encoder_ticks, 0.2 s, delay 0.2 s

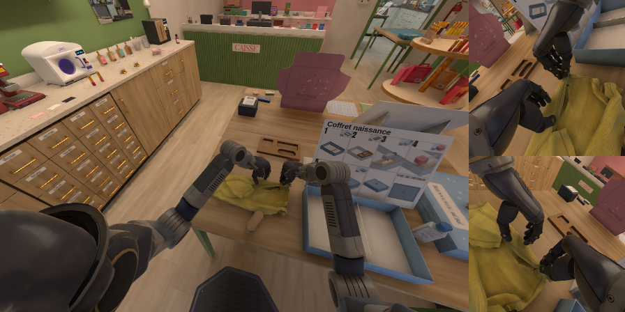R joints 21 27 -34 97 27 -82 -1, 515 -90 62, -6 14 -99, 91 41 0, 0, tips 15 38 125, 21 50 126, 6 49 126, -13 47 122, -28 49 110. L joints 10 31 -35 89 32 -78 -6, 509 4 50, -10 -12 -99, -78 63 0, 28, tips 15 -25 125, 21 -68 126, 4 -68 126, -12 -69 122, -28 -70 109. Torso joints 579. Base. Head 14 48. Camera 110 19 620, 65 17 -74, 25 -97 0
2284,2350,1667,3152,2359,1116,2035,0,15,38,125,21,50,126,6,49,126,-13,47,122,-28,49,110,2159,2403,1652,3057,2414,1156,1984,28,15,-25,125,21,-68,126,4,-68,126,-12,-69,122,-28,-70,109,579,0,0,2048,2211,2589

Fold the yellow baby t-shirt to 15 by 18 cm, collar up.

2290,2352,1670,3162,2364,1103,2032,0,20,77,104,19,28,115,5,37,119,-13,47,122,-28,49,109,2161,2374,1647,3044,2402,1189,1967,28,15,-25,124,21,-69,126,4,-68,126,-12,-69,122,-28,-71,109,579,0,0,2048,2211,2589
